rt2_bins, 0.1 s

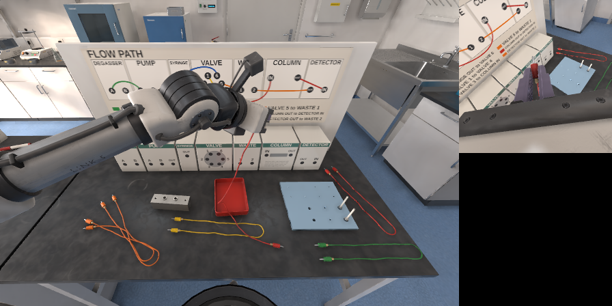R 640 -79 441, 66 -60 -46, -67 -74 0, 11. Base. Head 0 41. Camera 254 0 659, 75 0 -66, 0 -100 0

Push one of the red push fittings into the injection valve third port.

0 135 136 111 131 134 138 255 128 128 128 128 128
